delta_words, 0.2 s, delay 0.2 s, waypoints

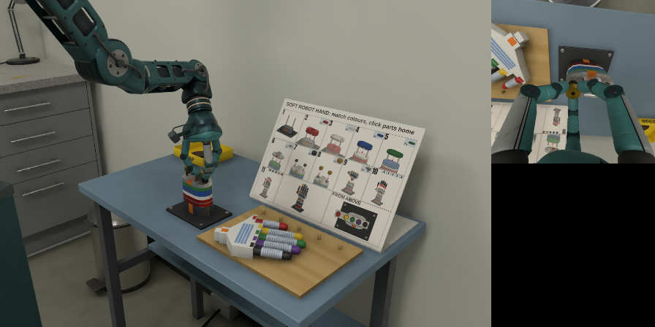R -109 458 1070, 1 100 1, -34 -1 94, 17, tips 0 -16 151, 14 8 150, -16 9 151. Base. Camera 590, 0 38 93, 100 1 0

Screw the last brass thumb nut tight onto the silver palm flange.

R left 1 down 3 away 1 cw 53 tipleft 1 close 15t500516492i478490486m524486483 B500500501
